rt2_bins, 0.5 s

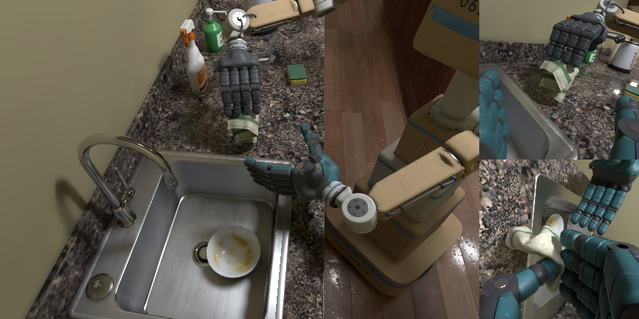R 586 -364 1012, 45 69 -57, 31 48 82, 0, tips 0 -14 177, 43 12 183, 14 12 183, -14 12 183, -43 12 183. L 593 -168 990, 0 -99 -11, -97 -2 23, 156, tips 0 97 180, 43 -93 183, 14 -93 183, -14 -93 183, -43 -93 183. Camera 974 258 1650, -32 -56 -77, -81 58 -8

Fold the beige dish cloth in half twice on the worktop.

0 138 149 128 135 124 127 255 128 128 128 128 128 128 128 128 128 128 128 128 128 128 128 128 128 128 128 128 128 0 128 128 128 128 128 128 128 128 128 128 128 128 128 128 128
